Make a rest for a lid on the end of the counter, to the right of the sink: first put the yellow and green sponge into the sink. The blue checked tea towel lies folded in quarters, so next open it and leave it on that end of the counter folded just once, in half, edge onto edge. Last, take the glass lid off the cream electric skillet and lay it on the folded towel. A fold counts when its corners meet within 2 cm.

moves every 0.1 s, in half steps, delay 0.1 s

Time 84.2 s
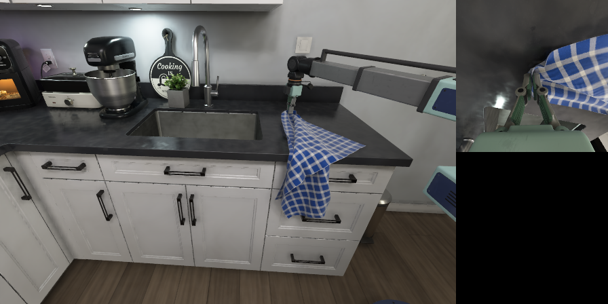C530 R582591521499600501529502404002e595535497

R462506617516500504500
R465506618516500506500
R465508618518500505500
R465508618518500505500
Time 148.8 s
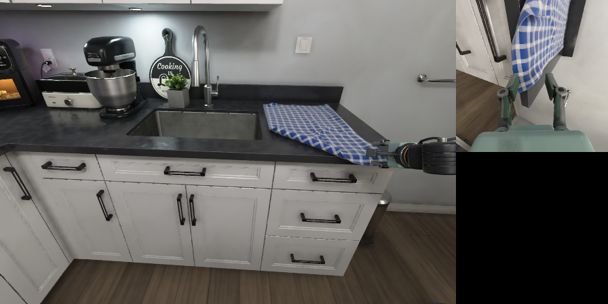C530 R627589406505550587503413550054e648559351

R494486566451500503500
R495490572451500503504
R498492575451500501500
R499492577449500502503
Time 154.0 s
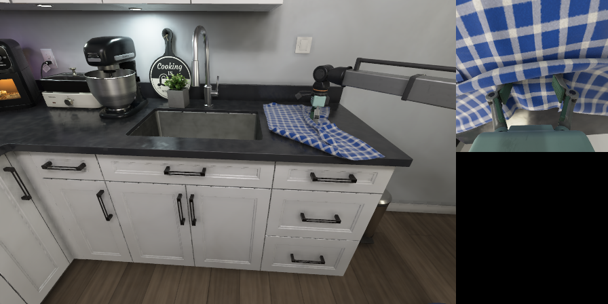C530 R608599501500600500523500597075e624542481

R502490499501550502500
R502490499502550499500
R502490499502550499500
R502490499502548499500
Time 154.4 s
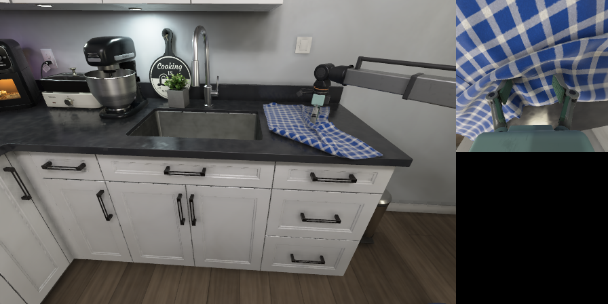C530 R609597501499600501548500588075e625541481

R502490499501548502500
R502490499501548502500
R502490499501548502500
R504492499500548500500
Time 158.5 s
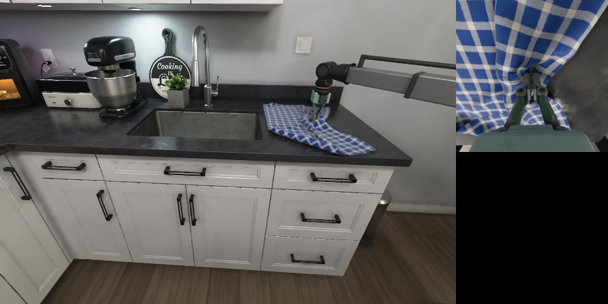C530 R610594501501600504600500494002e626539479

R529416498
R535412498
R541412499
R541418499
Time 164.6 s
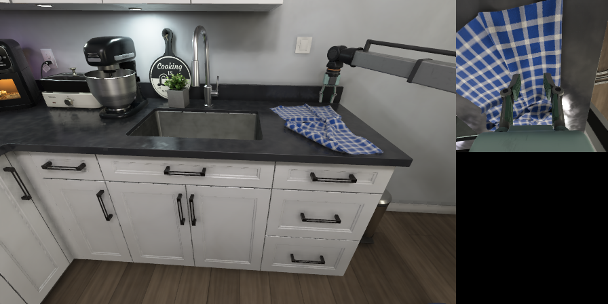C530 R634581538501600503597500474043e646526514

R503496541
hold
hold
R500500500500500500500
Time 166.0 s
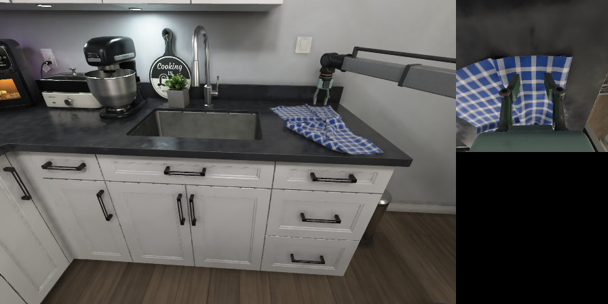C530 R636592558500600503599500490046e646535532

R501540512
R501522504500498500500
R500508500
hold
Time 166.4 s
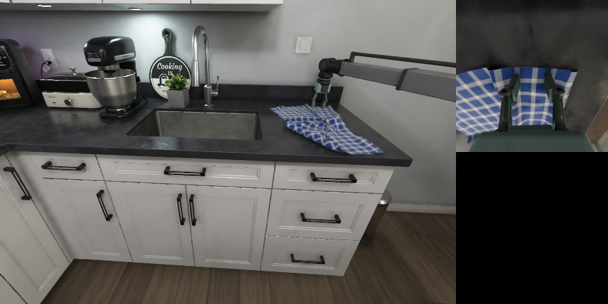C530 R636597560500600504600500494046e646541536

hold
R498506501500500500490
hold
hold
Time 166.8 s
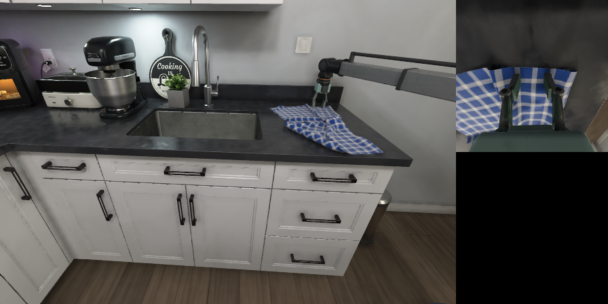C530 R636597560501600503600499494038e646541536

R498506501501500502500
R498506501501500502490
hold
hold
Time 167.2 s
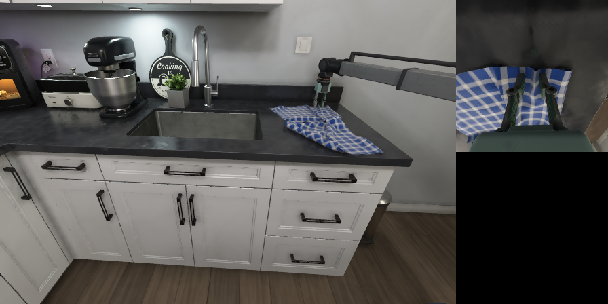C530 R636597560501600504600500494027e646541536

hold
R496508501501500502490
hold
hold
hold
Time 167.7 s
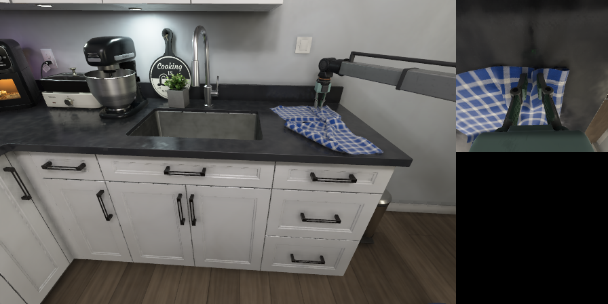C530 R636597560500600504600500495017e646541536

R496508501500500500491
hold
hold
hold
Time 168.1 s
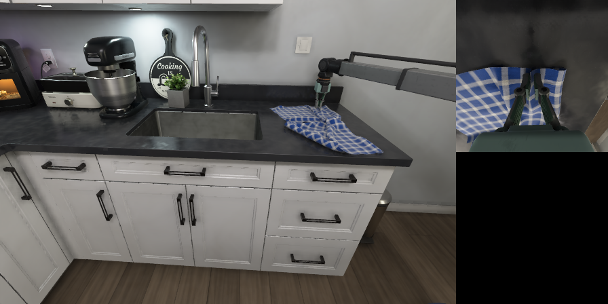C530 R636597560501600504600500495007e646541536

R498508499501500502495
hold
R496508499
hold
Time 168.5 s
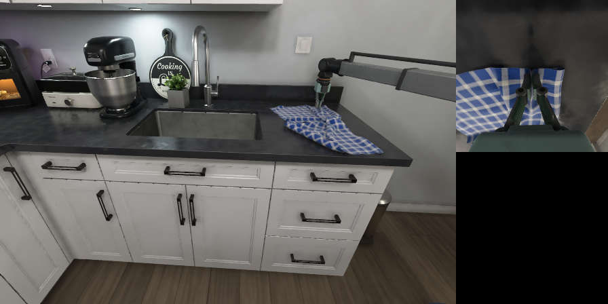C530 R636597560500600504600500495002e646541536

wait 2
R498502501
R498494501
R498478501
R498460501
R499450498
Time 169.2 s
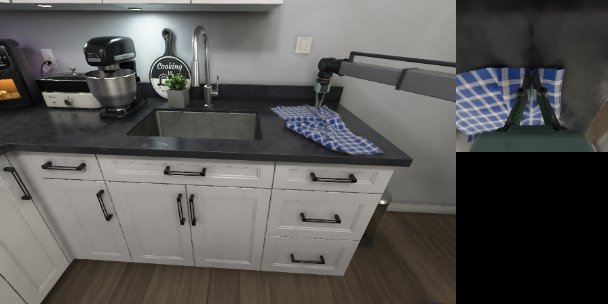C530 R635596560500600504600500495002e646540536

R499454498
R500468500
R500482500
hold
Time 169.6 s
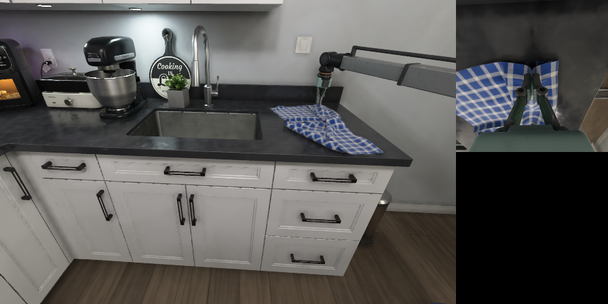C530 R635589560500600504600500495002e646534536

hold
hold
R504484499
R510466497
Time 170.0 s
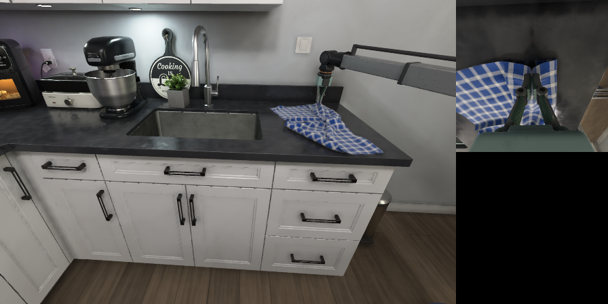C530 R635588560500600504600500495002e646533536

R517438493502500499500
R522416490504500499500
R527400486506500498500
R529390486508500500500
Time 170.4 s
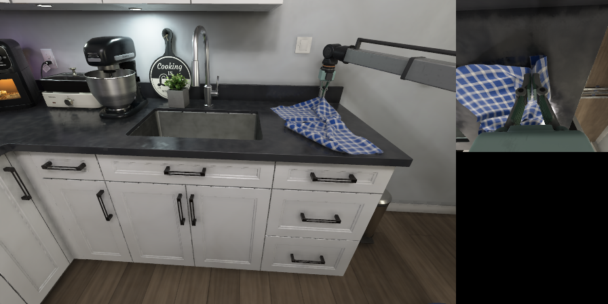C530 R638578559500600505600500495002e648526534

R529390486
R527394486506502500500
R522412490
R519432493504500499500
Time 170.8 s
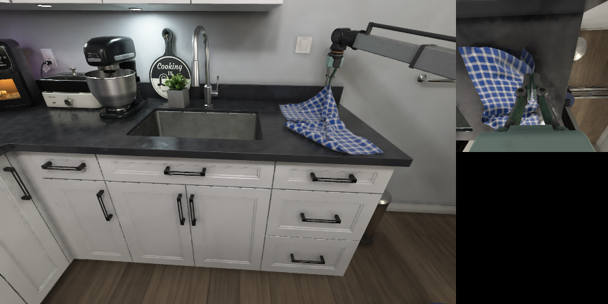C530 R642560557500600509600500494002e652510530

R512460497
R506480498
hold
hold
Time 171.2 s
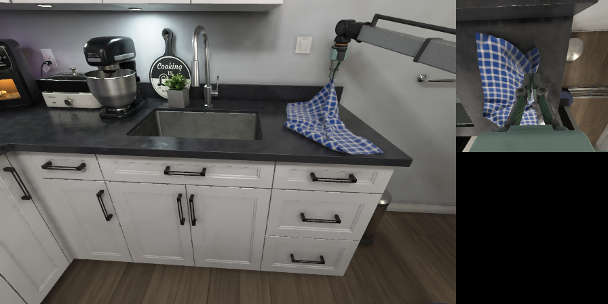C530 R644554556500599510600500495002e654502528

hold
hold
hold
hold
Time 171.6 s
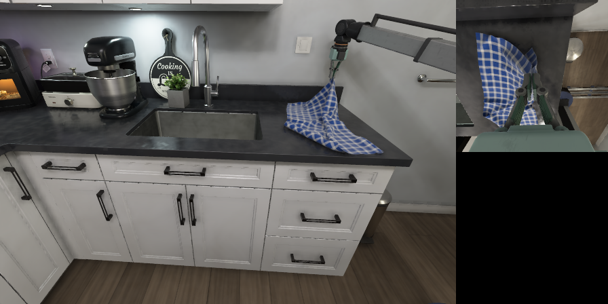C530 R644553556501599510600500495002e654502528

hold
hold
hold
hold
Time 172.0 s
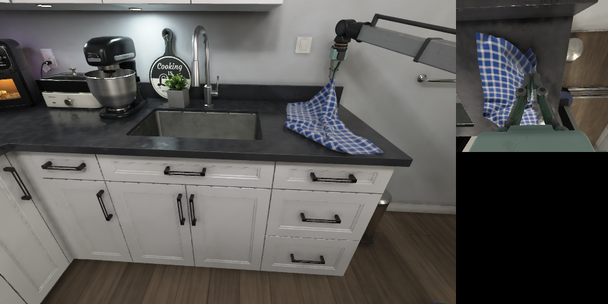C530 R644554556501599510600500495002e654502528

hold
hold
hold
hold
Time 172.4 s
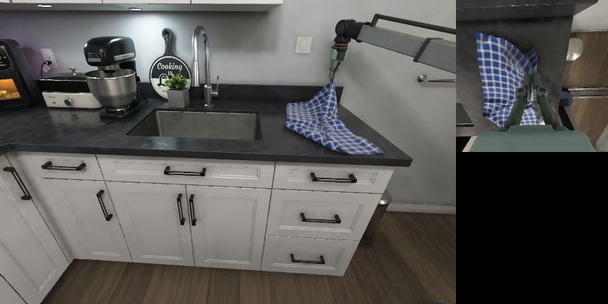C530 R644554556501599510600500495002e654502528

hold
hold
hold
hold
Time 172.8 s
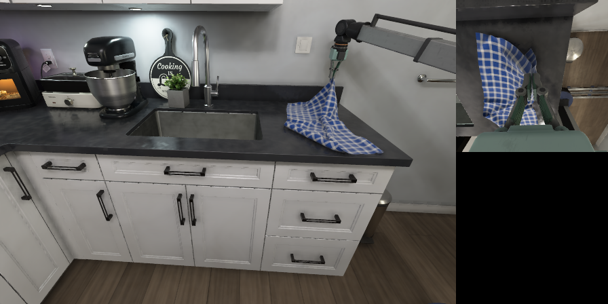C530 R644554556501599510600500495002e654502528

hold
hold
hold
hold
hold
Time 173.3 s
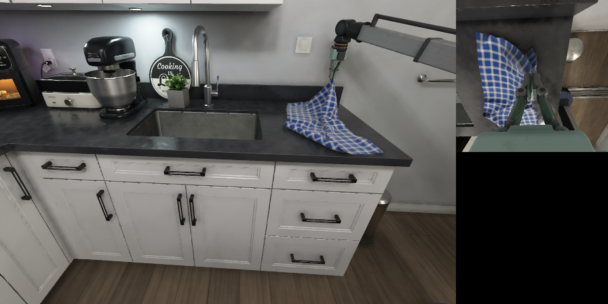C530 R644554556501599510600500495002e654502528

hold
R494514502502500499500
R488532503
R479560506504500501500
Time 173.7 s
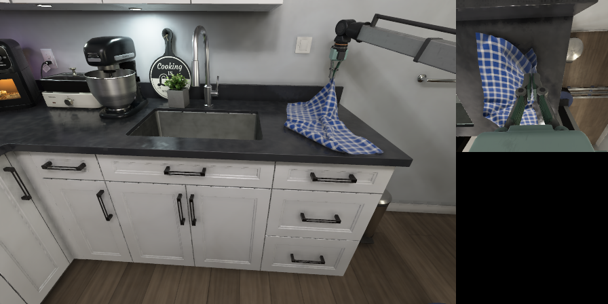C530 R644554556501599510600500495002e654502528

R469578507504500501500
R452580507506500500500
R435570506506500500500
R421558506506500500500
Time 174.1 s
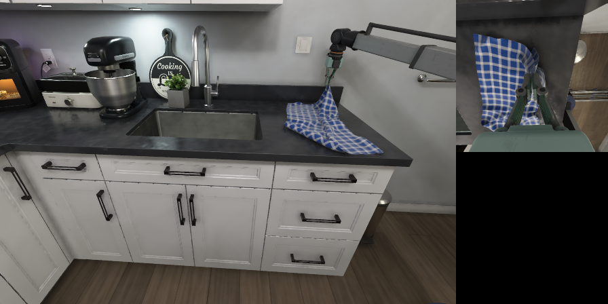C530 R640564557500599513600500495002e650512528

R414548505506500500500
R414548505
R418550504504500499500
R426554504
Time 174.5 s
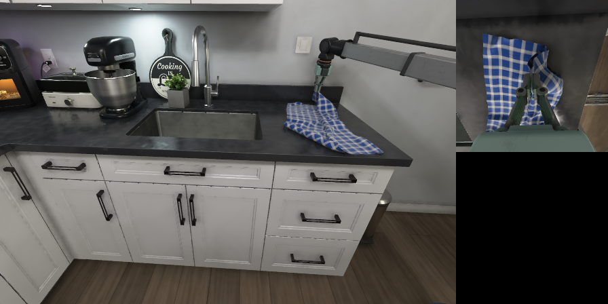C530 R626573558501599516600500495002e638520527

R432556503502500499500
R445554503
R457544502
R473528499
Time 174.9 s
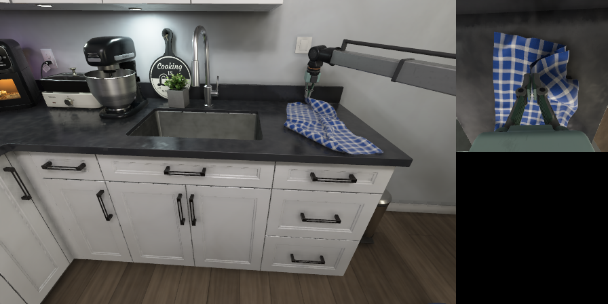C530 R615582559501599517600500494002e627528528

hold
hold
hold
R500500500
R501502502
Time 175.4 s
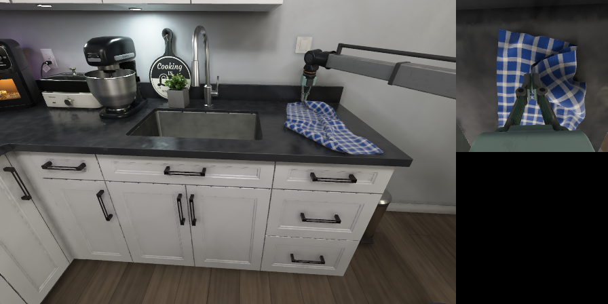C530 R612586559501598517600500495002e624531528

R499508511504500501500
R498518521506500500500
R495530533510500499500
R495536541514500498500
R493536541515500500500
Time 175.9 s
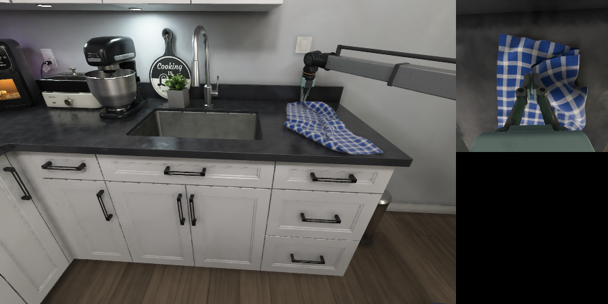C530 R611588561501598520600500495002e624534529

R495532535513500501513
R496520522508500500500
R499510511504500501528
R499502504502500499500
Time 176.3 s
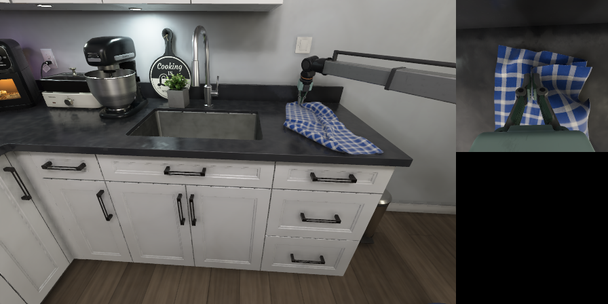C530 R611594567501596527600500495004e623539531

hold
hold
R500496500
R503480495
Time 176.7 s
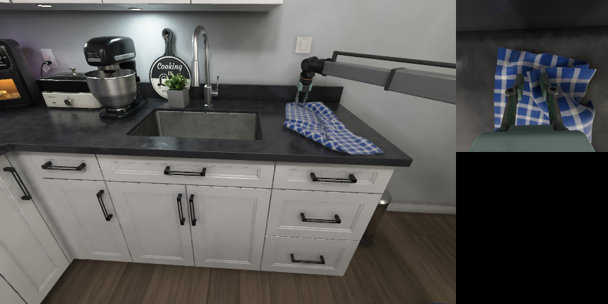C530 R610594568502596528600500495030e623540531

R508462492
R519444486498504501500
R534436482498510501507
R558444477494522502500
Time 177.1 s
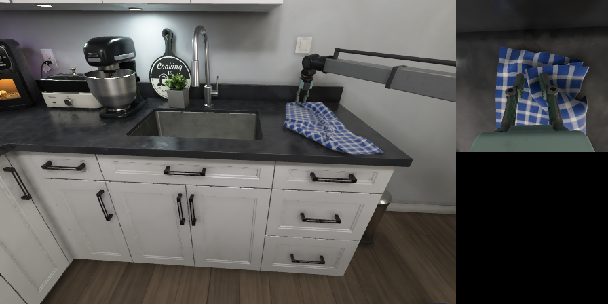C530 R611589567502596528600500494030e624535530

R582456473490534503513
R597468468487542504500
R599478468487544504500
R584482474488536501500
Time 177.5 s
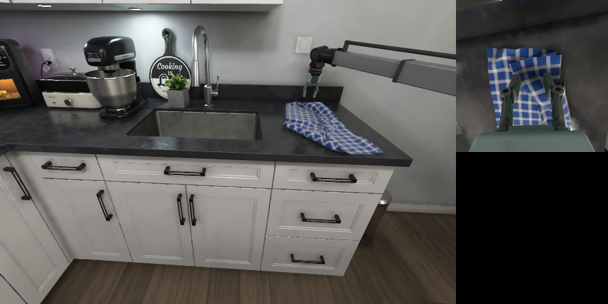C530 R623581563504597523598501479043e633528528

R565488482492528500500
R538492489
R519498495498508501503
hold
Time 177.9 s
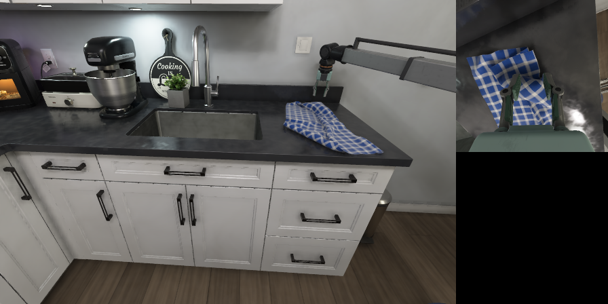C530 R635579559507598517592500462043e642525528

R500500500
hold
hold
hold
hold
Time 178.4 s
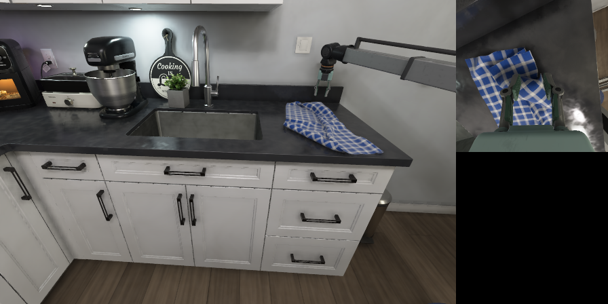C530 R635578559506598516592500461043e643525528

hold
hold
R501502502500506500500
R503504503498514501500
R504506505499526502500
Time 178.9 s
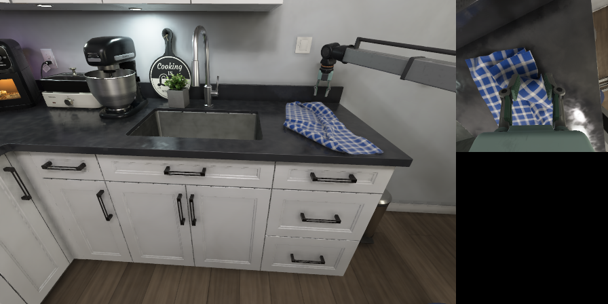C530 R635578559507598516591500460046e643525528

R504508507497536503500
R505508509497542505500
R505510511497546505500
R507510510497548505500
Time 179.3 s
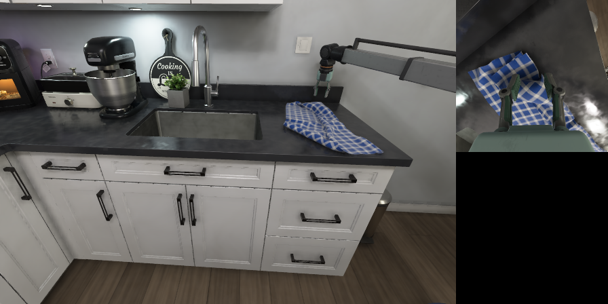C530 R636580560508599513582501443046e643526530

R505510511497550505500
R505510511497550505500
R505510511497548505500
R507510510497548505500
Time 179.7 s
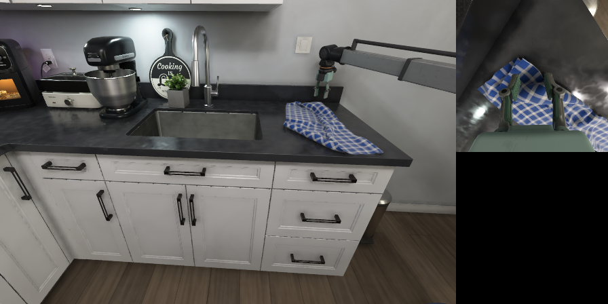C530 R637581562508599510563502422046e643527534

R507510510497548505500
R507512510497550505500
R507512510497550505497
R507512509497550505500
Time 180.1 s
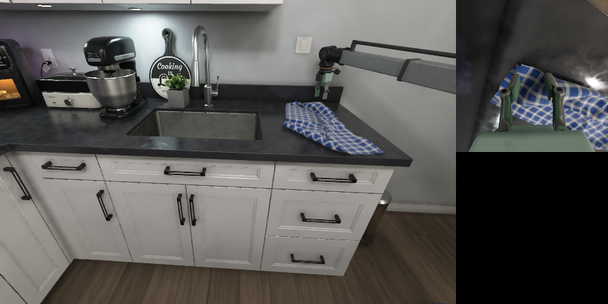C530 R638583564507600506539503408046e644528537

R507512509497548505500
R505512509497548505500
R505512509495548505500
R505518509497546505500
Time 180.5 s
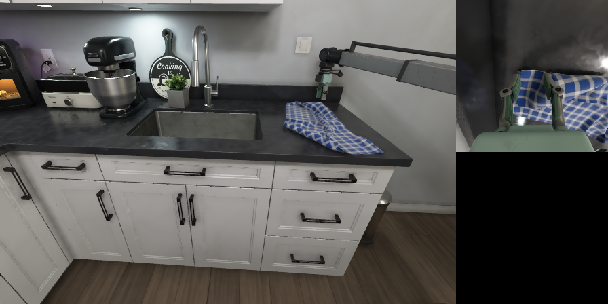C530 R639585565506600503513502401043e646530541

R505526511497540505500
R505544511499526502500
R505558511
R502560508
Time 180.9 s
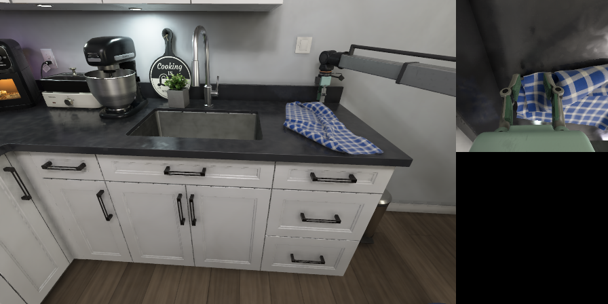C530 R640590567504600500492500400043e648533544

R501552504500502500500
R500532500
R500516500
hold
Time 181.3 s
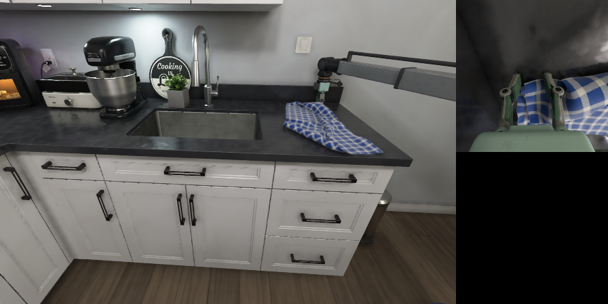C530 R640597567504600500491500400043e648541545

hold
R502506501500500500491
R503506503500500500482
R505504503
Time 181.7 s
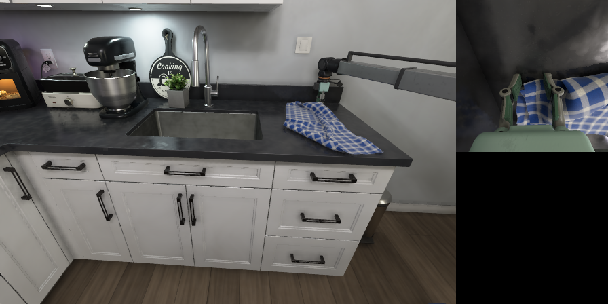C530 R640597567503600499491500400043e648541545

R505504505502500499478
R505506505
R507506504502500499491
R507508504
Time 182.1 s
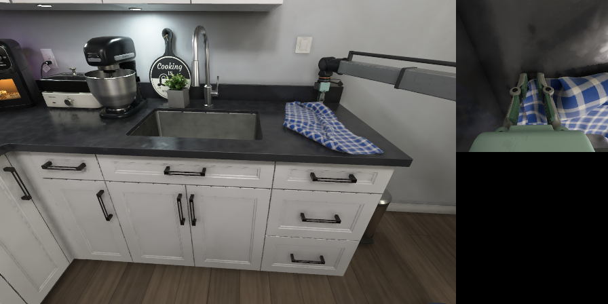C530 R641597568503600500490500400014e649541545

R507508504499498498495
R507508504
hold
R507508502
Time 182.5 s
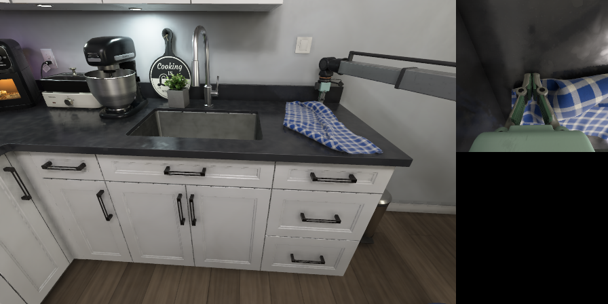C530 R642597568503600499491500400001e650541546

R507506502
R505498503
R503486503
R502468501502500499500
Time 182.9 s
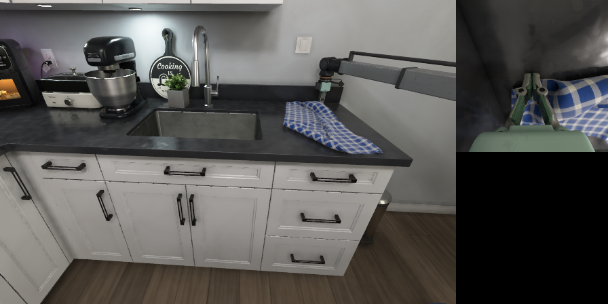C530 R643597568503600499491500400001e650541546

R500454500
R499450498
R499460498
R500476500
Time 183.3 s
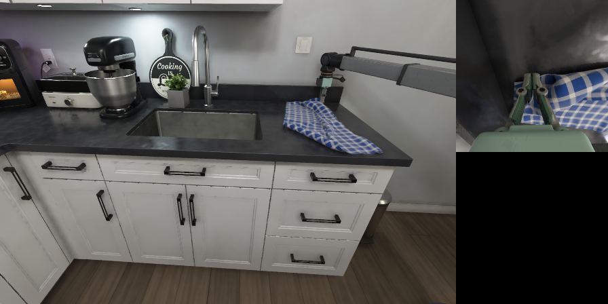C530 R643590568503600500491501400001e651535545

hold
hold
hold
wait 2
R507486496
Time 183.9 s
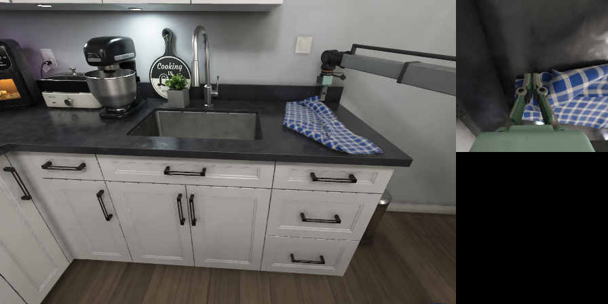C530 R643588568504600500491500400001e651533545

R516470491500498500500
R531446483500494500500
R541428476500492500500
R548414470500490500500
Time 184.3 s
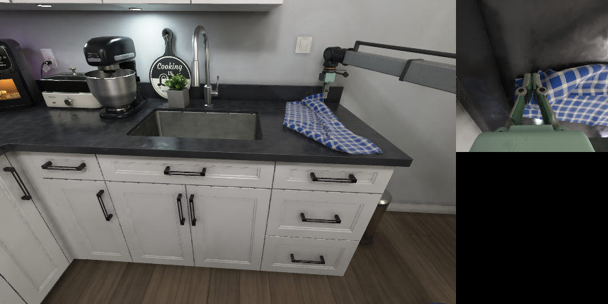C530 R646583567504600500493501400001e653529544

R553406466500490500500
R552402463500488500500
R553402460498488501500
R548402455498488501500
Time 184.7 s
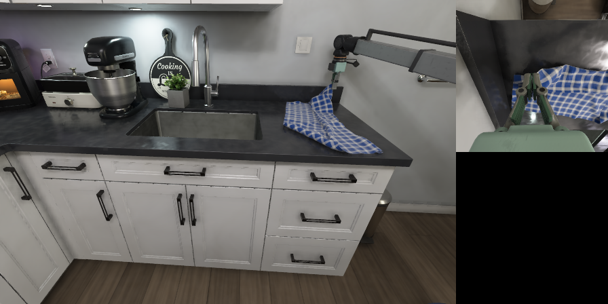C530 R654568561503600501499501400001e660516539

R547402452500490500500
R544404448500490500500
R543404446499490498500
R541406447499488498500
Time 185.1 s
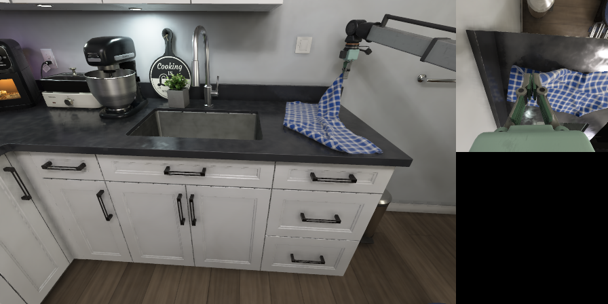C530 R661552553503600501505501400001e667502531

R538410450499490498500
R532426458500490500500
R524444468
R515468481
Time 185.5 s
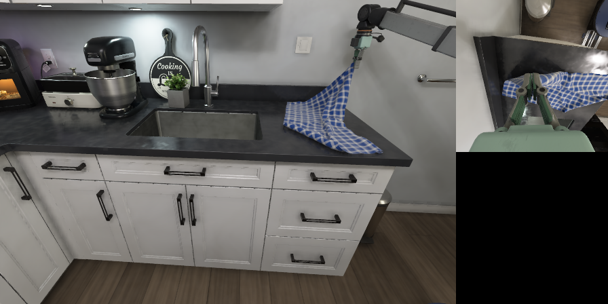C530 R667538546503600501511501401001e673489523

R506484492
hold
hold
hold
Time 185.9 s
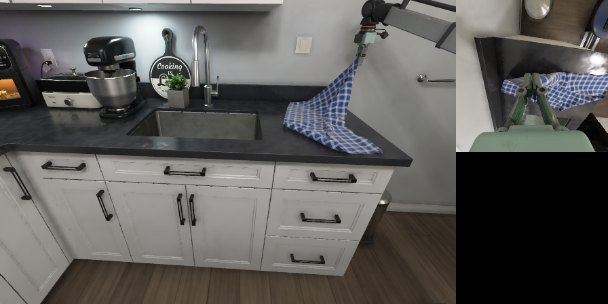C530 R668535544503600501511500401001e675485521

hold
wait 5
R510510507500502500500
R523524516500504500500
R544544531500510500500
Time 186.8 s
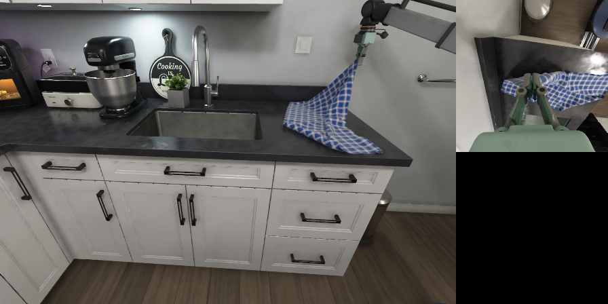C530 R668535544503600501511500401001e675486521

R560562543500514500500
R569578553500520500500
R570590557500522500500
R555602555500518500500
